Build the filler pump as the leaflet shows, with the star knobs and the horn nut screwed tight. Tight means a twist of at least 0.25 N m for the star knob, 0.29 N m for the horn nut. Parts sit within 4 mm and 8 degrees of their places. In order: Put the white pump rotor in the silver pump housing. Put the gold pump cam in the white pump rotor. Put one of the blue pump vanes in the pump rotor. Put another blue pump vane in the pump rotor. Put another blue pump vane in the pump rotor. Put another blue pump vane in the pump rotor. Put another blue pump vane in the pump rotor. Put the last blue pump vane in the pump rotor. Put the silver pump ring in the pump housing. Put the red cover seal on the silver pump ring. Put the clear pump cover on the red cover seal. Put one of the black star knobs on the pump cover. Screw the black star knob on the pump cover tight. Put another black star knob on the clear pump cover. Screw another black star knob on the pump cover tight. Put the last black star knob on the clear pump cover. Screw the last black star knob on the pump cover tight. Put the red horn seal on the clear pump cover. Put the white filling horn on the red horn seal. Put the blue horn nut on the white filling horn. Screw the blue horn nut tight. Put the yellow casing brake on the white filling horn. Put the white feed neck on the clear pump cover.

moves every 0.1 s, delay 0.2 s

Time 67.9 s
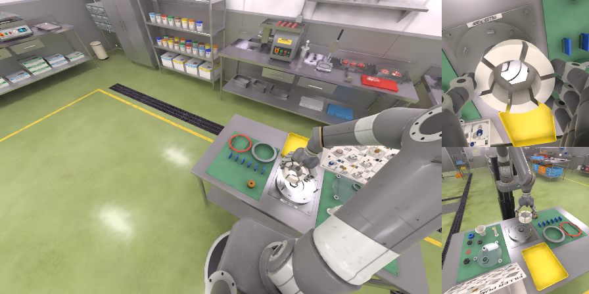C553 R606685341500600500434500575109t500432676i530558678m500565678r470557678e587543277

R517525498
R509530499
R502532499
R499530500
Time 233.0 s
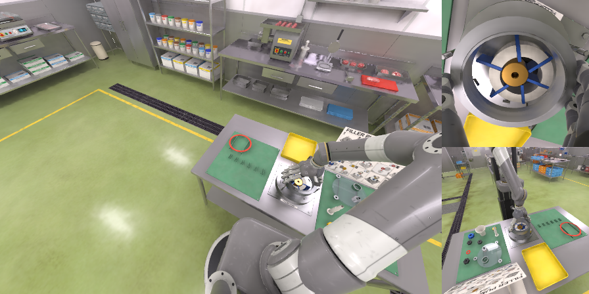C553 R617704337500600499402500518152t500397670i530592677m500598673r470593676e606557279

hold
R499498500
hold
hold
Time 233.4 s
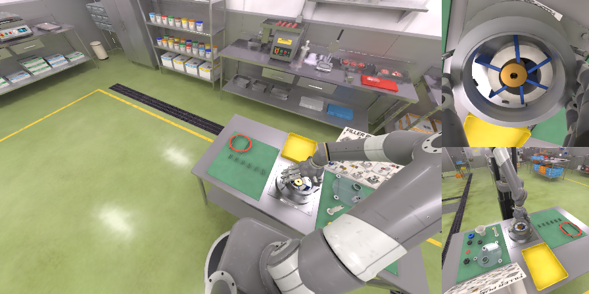C553 R617705337500600499402500518152t500397669i530592677m500598673r470593676e606557279

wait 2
R500498500
R500499500
R500500500
hold
R500499500
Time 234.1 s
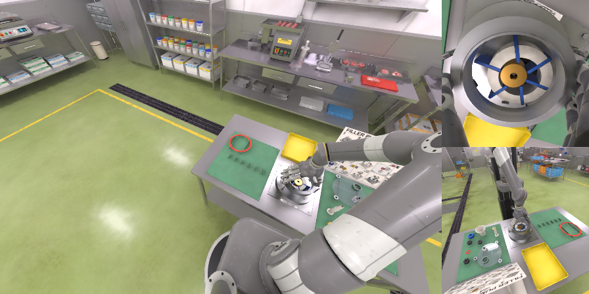C553 R617705337500600499402500518152t500397669i530592677m500598673r470593676e606557279

R500500500
R500501499
R500500499
R500499500
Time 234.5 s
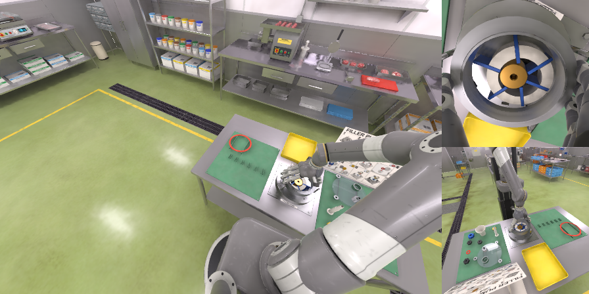C553 R617706338500600499402500518152t500397669i530592677m500598673r470593676e606558280

R500499500
hold
hold
R500497500
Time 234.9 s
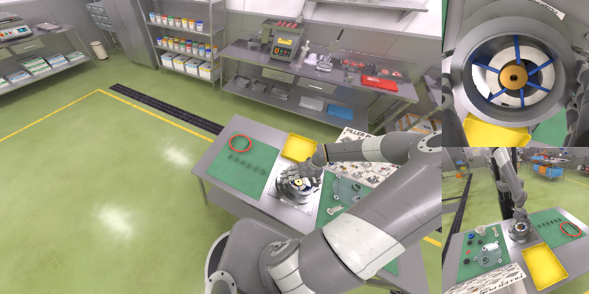C553 R617707338500600499402500518152t500397669i530592677m500598673r470593676e606558280

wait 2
R500499499
R500500499
R500501500
R500501500
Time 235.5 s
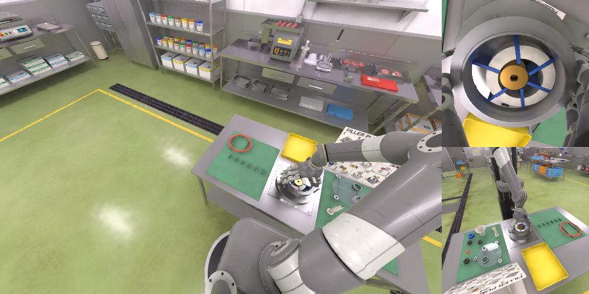C553 R617708338500600499402500518152t500397669i530592677m500598673r470593676e607559280

R500502500
R499503499
R499503500
R500502500
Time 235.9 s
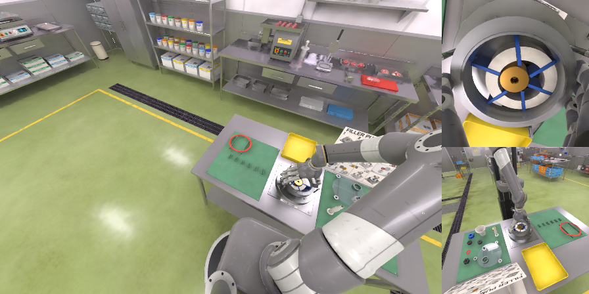C553 R617710338500600499402500518152t500397669i530592677m500598673r470593676e607560282

R500501500
R500501499
R500501499i500489504m500487505r500485505
R500500500
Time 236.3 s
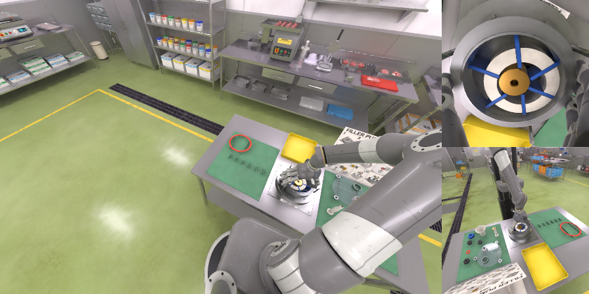C553 R617712338500600499402500518152t500397669i530592677m500598673r470593676e608561283

R500500500
hold
R500499499
R499500499
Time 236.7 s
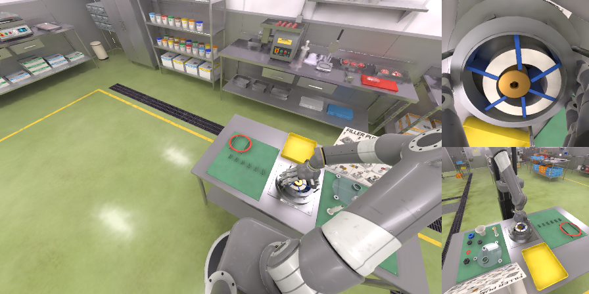C553 R617713337500600499402500518152t500397669i530592677m500597673r470593676e608562283

R499500499
R500500500
R500499500
R500500500
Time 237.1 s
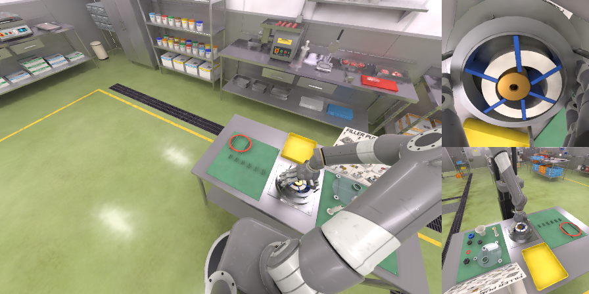C553 R617714337500600499402500518152t500397669i530592677m500597673r470593676e608562283

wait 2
R500501500t500511505i500495502m500494503r500493503
R500500500t500499500i500500501m500500501r500500501
Rt500499499i500502500m500502499r500501500
Rt500498498i500502499m500502498r500502499
Rt500497498i500503499m500503497r500503499
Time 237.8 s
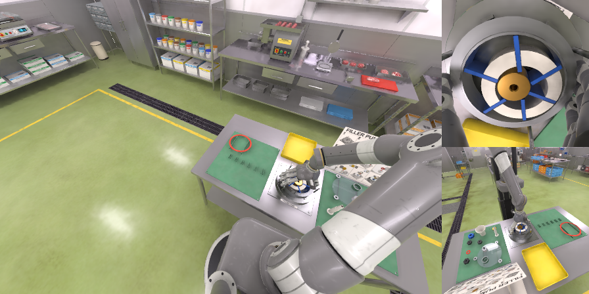C553 R617714338500600499402500518152t500395668i530594676m500599673r470595676e609563284

Rt500492493i500510493m500509493r500510493
Rt500488490i500518486m500513491r500514489
Rt500492494i500512490m500509494r500513490
Rt500498499i500508493r500509493
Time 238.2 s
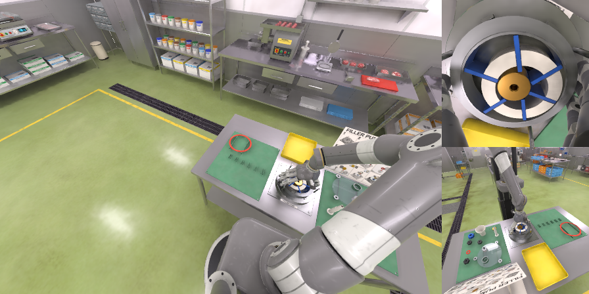C553 R617714338500600499402500518152t500391664i530601672m500605668r470601672e608563284

R500499500i500503498r500504497
R500494500
R500487499
R500480500
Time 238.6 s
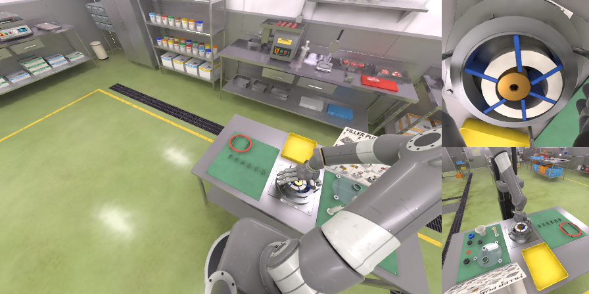C553 R617714338500600499402500518152t500386661i530612664m500611664r470612664e608562283

R500477500
R500475501
R501476500
R500480500
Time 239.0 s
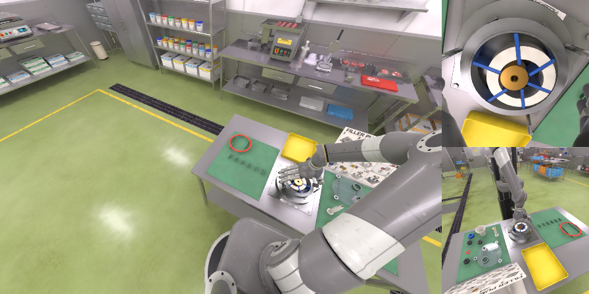C553 R617705337500600499402501518152t500387661i530612663m500611664r470612664e605556278

R501485499
R501492500
hold
hold
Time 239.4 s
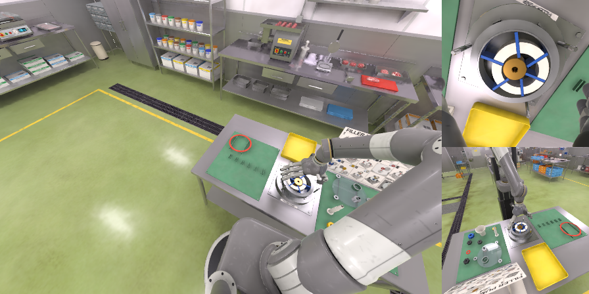C553 R617697337500600499402501518152t500387661i530612663m500611664r470612664e603552275

hold
hold
R494499507
R487498514
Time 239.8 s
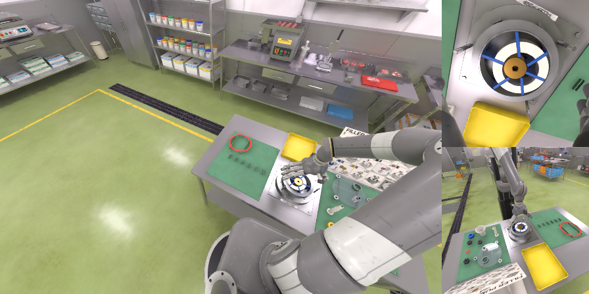C553 R617697337500600499402500518152t500387661i530612663m500611664r470612664e603552275

R482496521
R478495525e495504513
R474496529
R471496532
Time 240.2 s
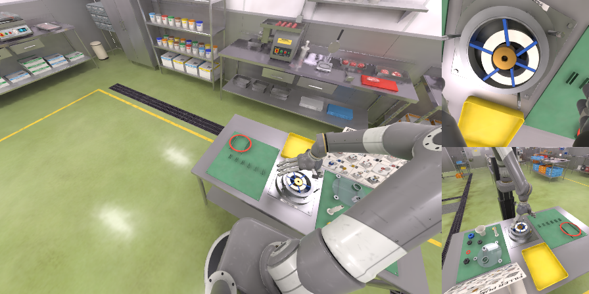C553 R610695346500600499402500518152t500387661i530612664m500611664r470612664e601553280

R469495533
R469495532501500500500
R471495532
R471495533
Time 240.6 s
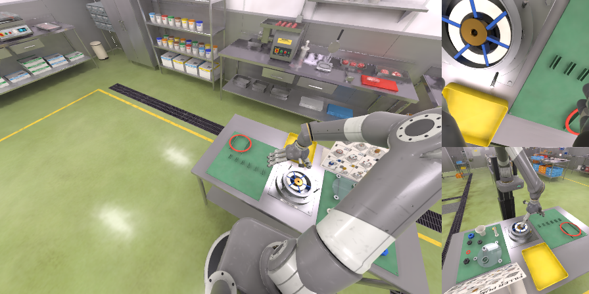C553 R597693360500600499402500518152t500387661i530612664m500611664r470612664e596556289

R470496534
R470498534
R470500532
R471502532
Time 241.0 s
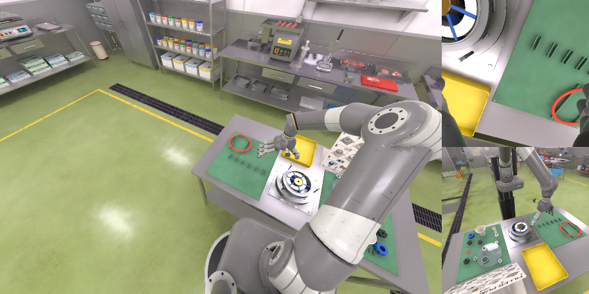C553 R584692375500600500402500518152t500387661i530612664m500611664r470612664e590560299

R471503532
R469503533
R469503534
R470504533
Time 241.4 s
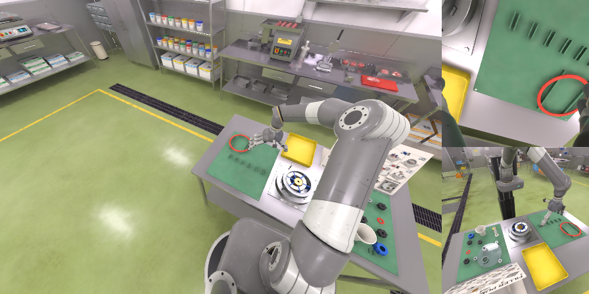C553 R571693390500600499402500518152t500387661i530612664m500611664r470612664e583567310

R471504533
R471504533
R472503532
R472502531
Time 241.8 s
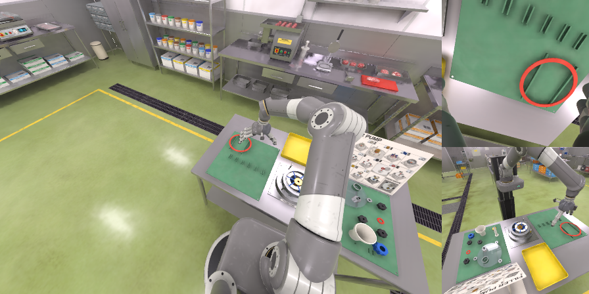C553 R558694405500600499402500518152t500387661i530612664m500611664r470612664e574578320

R472504531
R472507531
R477513527
R482519521
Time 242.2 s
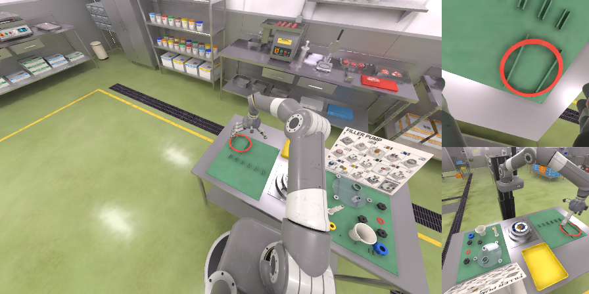C553 R546696419500600499402500518152t500387661i530612664m500611664r470612664e563591329

R489524513
R494526508
R497524504
R499519501
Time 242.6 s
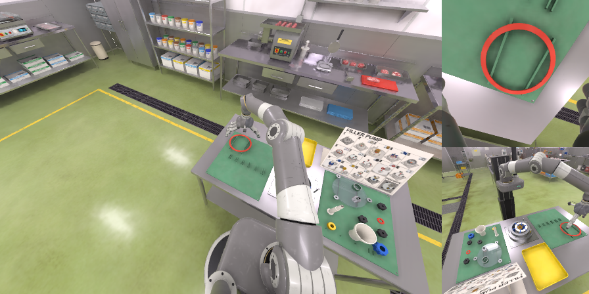C553 R540706425500600499402500518152t500387661i530612664m500611664r470612664e555605334

R500510500
R500503500
hold
hold
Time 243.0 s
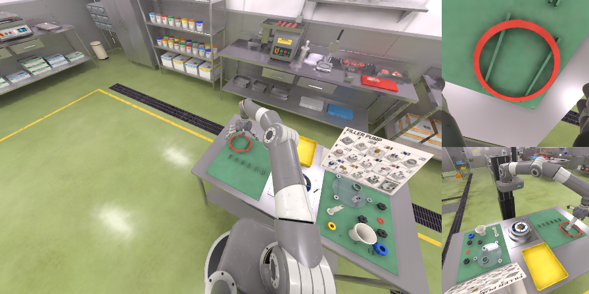C553 R539712426500600500402500518152t500387661i530612664m500611664r470612664e555609334

R500503500t500503502i500497502m500497502r500497502
R499507500i500498501m500498501r500498501
R499511500i500497502m500498502r500497502
R499513500500500501500t500503502m500499501
R500516499t500507505i500495503m500496503r500496503
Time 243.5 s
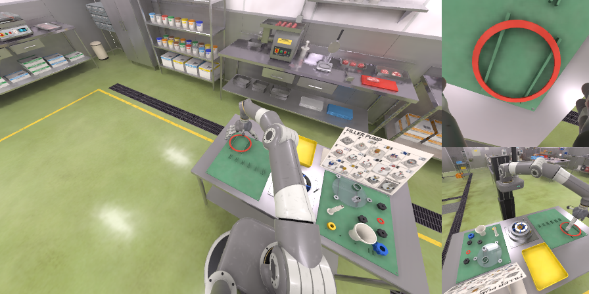C553 R539714426500600500402500518152t500389663i530610665m500609665r470610665e554611335

R500518499t500499500i500500501m500499501r500501500
R499517500t500503502i500498501m500496502r500498501
R498515500501500501500t500497498i500501499m500501499r500501499
R499512500r500501500
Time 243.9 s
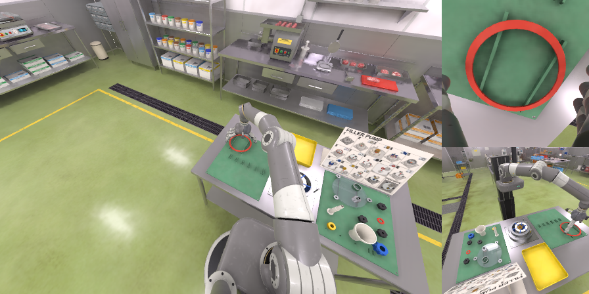C553 R539721426499600500402499518152t500391665i530608667m500607667r470608666e553616335

R500509500
R499505500i500501500
hold
hold
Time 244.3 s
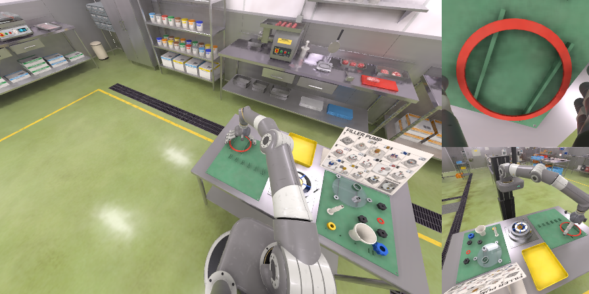C553 R538726426498600500402498518152t500390664i530608666m500608666r470609666e553619335

hold
hold
hold
Rt500504503i500494504m500497503r500493505
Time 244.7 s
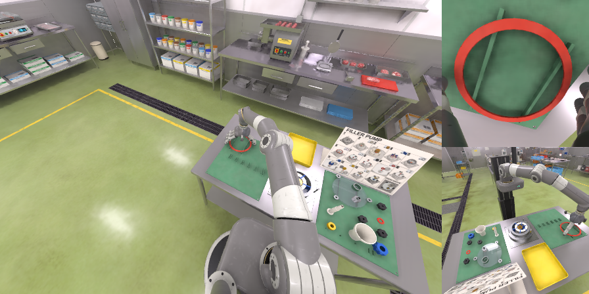C553 R538726426499600500402498518152t500389664i530609666m500608666r470609666e554619335

hold
Rt500504504i500495504m500496504r500493505
Rt500504503i500496503m500495504r500494504
Rt500506504i500496503m500494504r500494504
Rt500508505i500495503m500493504r500494503
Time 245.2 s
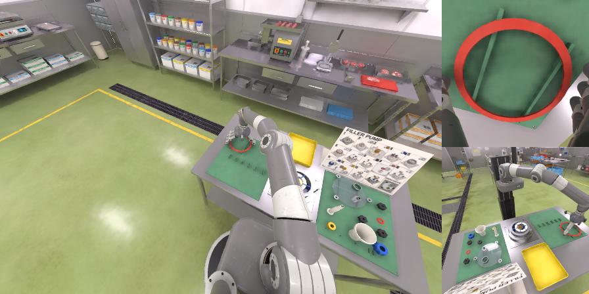C553 R538726426499600500402498518152t500392667i530603670m500605670r470602671e554619335

Ri500495503m500493504r500494503
Rt500505503i500496503m500494503r500495503
Rt500499499i500496502m500495503
Ri500496503m500501500r500496502
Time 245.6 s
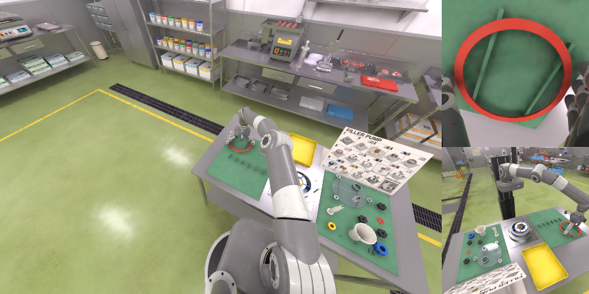C553 R538726426499600500402498518152t500399671i530598674m500597674r470595675e554619335

Ri500495503r500495502
Rr500495501
Rt500499500i500493502r500501500
Rt500499500i500494501
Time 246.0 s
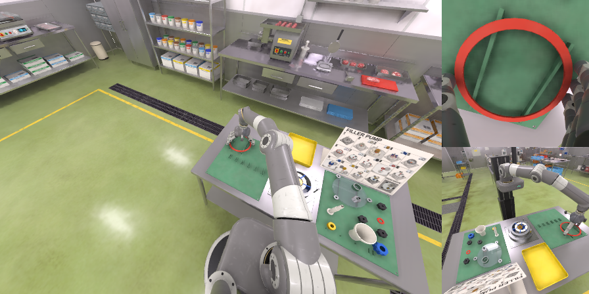C553 R538726426498600501402498518152t500398670i530593677m500597675r470591678e554619335

Ri500495500
Rt500505503i500500501m500496502r500495502
Rt500510505i500499501m500494503r500493502
Rt500513506i500496502m500492503r500492502
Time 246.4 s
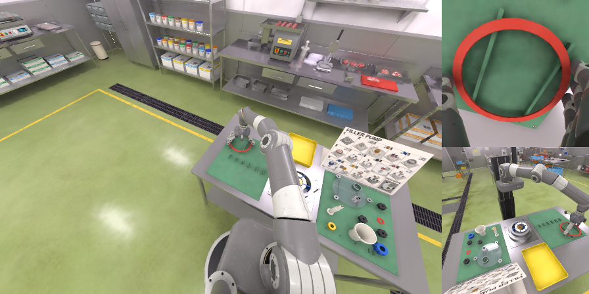C553 R538726426498600500402498518152t500396669i530587678m500597675r470592677e554619335

Rt500510505i500494502
Rt500511506i500492502m500493503r500492502
hold
Rt500512506
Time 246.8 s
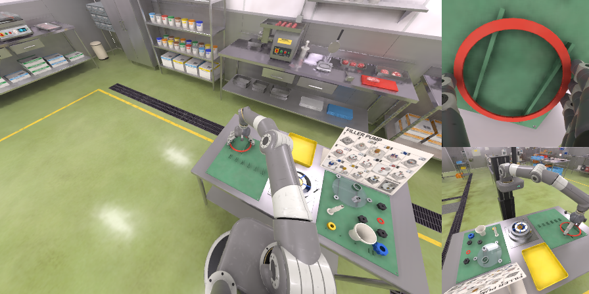C553 R538726426499600500402499518152t500399671i530587679m500593677r470588678e553619335

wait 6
Ri500494502m500495502
hold
hold
hold
hold
Rt500511505
hold
hold
R501498499
R501495499
R500491500
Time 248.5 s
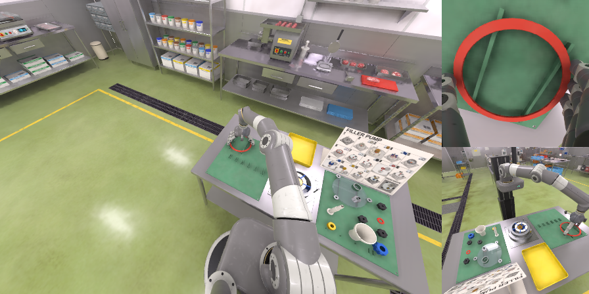C553 R538725425499600500402499518152t500399671i530587678m500593677r470588678e554618335

R499489500
R499488501
R500489501
R500491500
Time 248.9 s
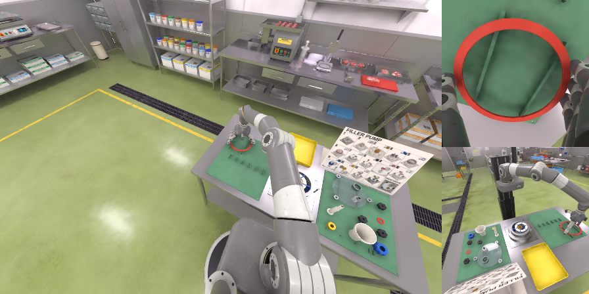C553 R538722426499600501402499518152t500399671i530587678m500593677r470588678e554615335

R500494500e503499500
R500496500
Ri500493502r500492502
hold
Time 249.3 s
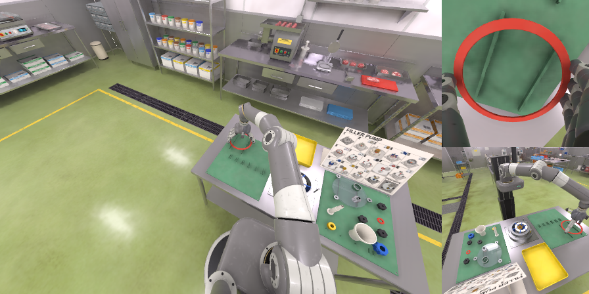C553 R538718426498600500402498518152t500399671i530587678m500593677r470588678e555613335

R500500500
Rt500510505m500496502
hold
hold
R501500500
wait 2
R500498500
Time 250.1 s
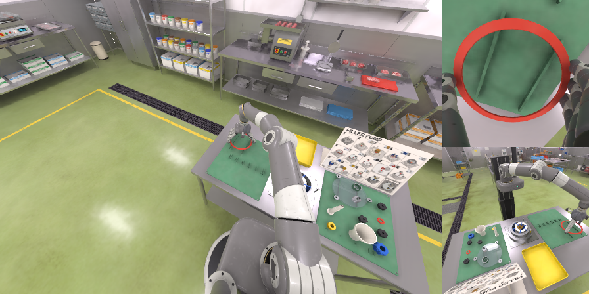C553 R538718426499600500402498518152t500398671i530586679m500593677r470587678e555613335

R500491500
R501483500
R501478500
R501477499
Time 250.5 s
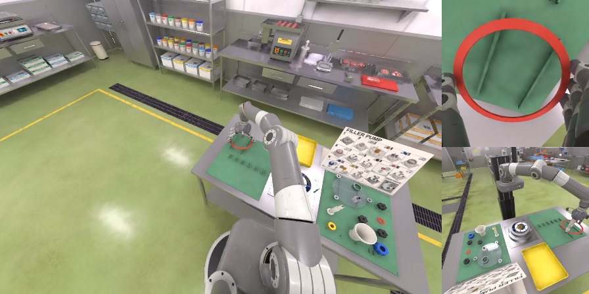C553 R539715426499600501402498518152t500398671i530586679m500593677r470587678e556610334

R502474497
R505472493
R513476484m500497501r500492503
R522484477
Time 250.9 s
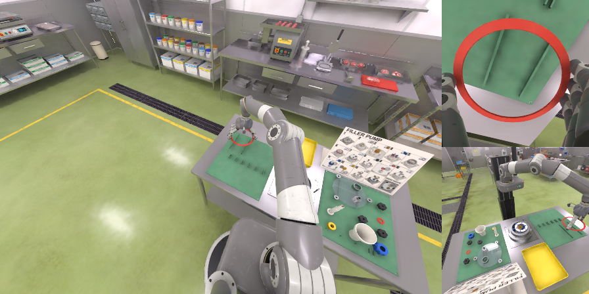C553 R540703424499600501402498518152t500398671i530586679m500593677r470587678e558601332

R527490472
R528493470
R528494469
R529494468e527476481
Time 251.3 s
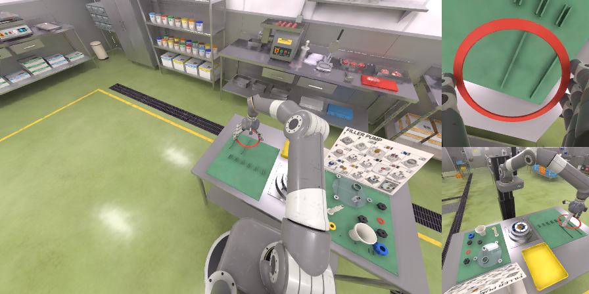C553 R549699415499600501402499518152t500398671i530586679m500592677r470587678e566589327

R529494469
R529494470
R528493470
R529493470
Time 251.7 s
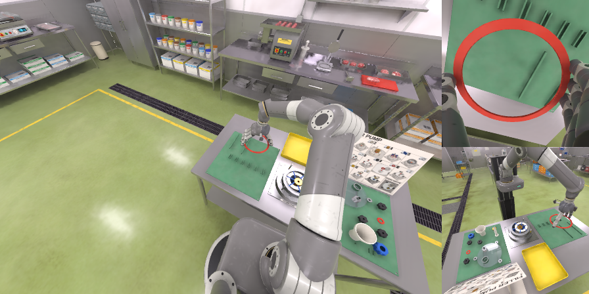C553 R563696399499600501402498518152t500398671i530586679m500592677r470587678e580574316

R529494470
R528495469
R527495469
R527495469
